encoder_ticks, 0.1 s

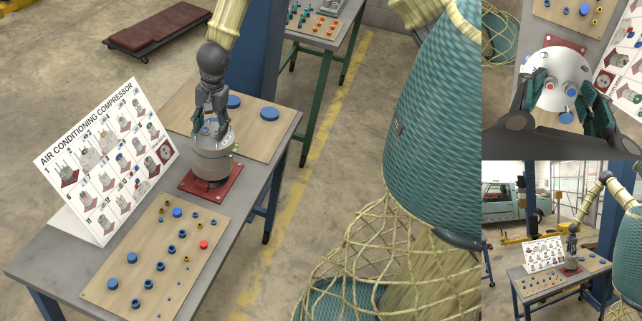R joints 132 18 16 119 120 28 -16, 637 -195 193, 1 1 -100, 94 -34 1, 64. Torso joints 829. Camera 567 762 991, -2 -72 -69, -100 -4 7
3553,2256,2232,3399,3418,2363,1863,64,829

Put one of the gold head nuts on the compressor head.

3565,2266,2241,3402,3424,2380,1853,64,829
